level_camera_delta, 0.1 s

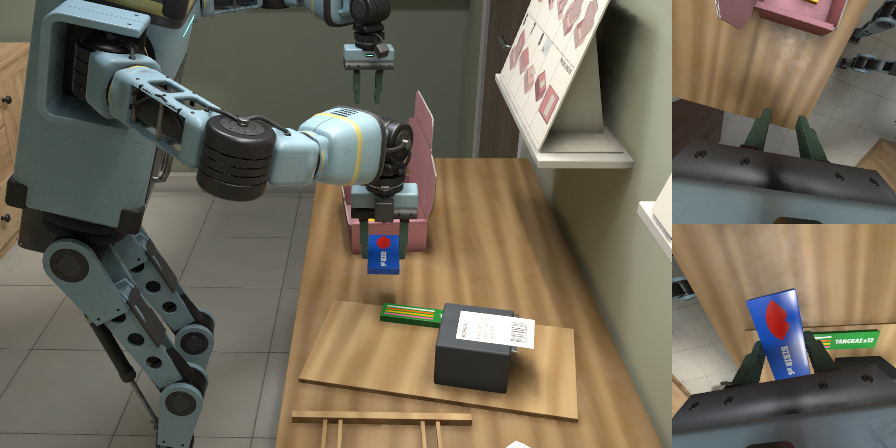R 74 660 1178, 0 100 -1, 100 0 -6, 54. L 64 563 1735, -3 100 0, -100 -3 -7, 36. Base. Camera 770, -1 46 89, 100 1 0

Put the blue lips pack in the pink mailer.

R499494550501496500495 L500500500500500500500 B500500500
